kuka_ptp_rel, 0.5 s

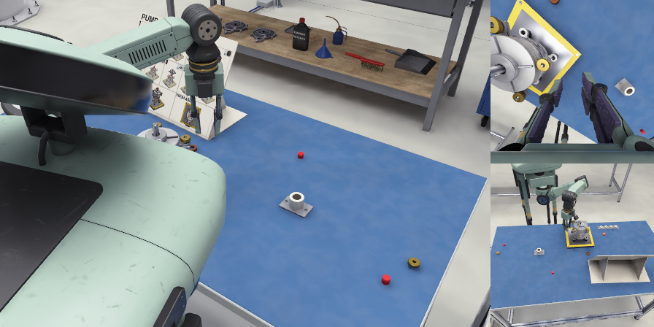R joints -63 117 71 102 60 101 -69, 665 39 199, 1 1 -100, 39 -92 0, 32. Torso joints 617. Base. Camera -195 -334 796, 76 24 -61, 30 -95 0

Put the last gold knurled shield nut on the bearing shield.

PTP_REL {A1 12.97, A2 -1.30, A3 -0.13, A4 5.65, A5 0.33, A6 -2.34, A7 -3.04}
